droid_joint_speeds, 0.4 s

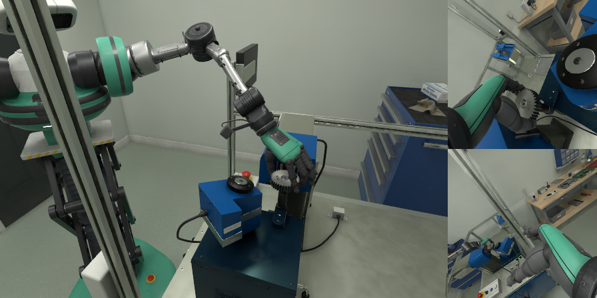R joints 61 45 -28 118 -97 69 -100, 439 -37 1372, -11 88 -47, 99 8 -7, 96, tips 15 -12 123, 21 106 124, 4 106 125, -13 107 122, -28 104 102. L joints -47 115 26 84 73 -37 38, 554 531 1093, 2 24 -97, -97 -21 -8, 69, tips 18 -1 124, 24 -87 129, 2 -83 130, -13 -107 122, -28 -104 102. Torso joints 390. Camera 963 162 1491, -79 37 -50, 43 90 -2

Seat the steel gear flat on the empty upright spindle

[0.00, 0.00, 0.00, 0.00, 0.00, 0.00, 0.00, 0.00, 0.000, 0.000, 0.000, 0.000, 0.000, 0.000, 0.000, 0.000, 0.000, 0.000, 0.000, 0.000, 0.000, 0.000, 0.000, 0.01, -0.01, 0.00, 0.01, 0.00, -0.01, 0.00, 0.44, 0.000, 0.000, 0.000, 0.000, 0.000, 0.000, 0.000, 0.000, 0.000, 0.000, 0.000, 0.000, 0.000, 0.000, 0.000, 0.000]
